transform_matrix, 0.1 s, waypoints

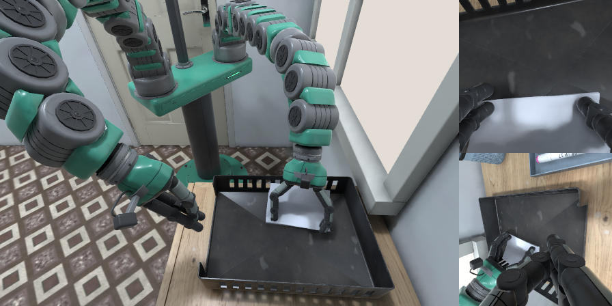R 739 -488 964, 47 43 -77, -56 -52 -64, 0, tips 0 20 141, 12 21 158, -12 20 158. L 831 -293 823, 30 -44 -85, -87 -48 -6, 93, tips 0 56 145, 12 -54 146, -12 -54 146. Camera 963 -591 1326, -57 46 -68, 68 73 -7
right matrix: 0.676 -0.565 0.474 0.739 -0.737 -0.519 0.433 -0.488 0.001 -0.641 -0.767 0.964; gripper: 0.000; thumb: 0.000 0.020 0.141; index: 0.012 0.021 0.158; middle: -0.012 0.020 0.158
left matrix: 0.380 -0.875 0.301 0.831 -0.760 -0.481 -0.438 -0.293 0.528 -0.063 -0.847 0.823; gripper: 0.093; thumb: 0.000 0.056 0.145; index: 0.012 -0.054 0.146; middle: -0.012 -0.054 0.146

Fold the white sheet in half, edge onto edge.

right matrix: 0.676 -0.565 0.474 0.739 -0.737 -0.519 0.433 -0.488 0.002 -0.641 -0.767 0.964; thumb: 0.000 0.030 0.132; index: 0.012 0.015 0.157; middle: -0.012 0.018 0.157
left matrix: 0.376 -0.873 0.309 0.830 -0.757 -0.482 -0.441 -0.293 0.534 -0.068 -0.843 0.845; gripper: 0.092; thumb: 0.000 0.055 0.145; middle: -0.012 -0.053 0.147
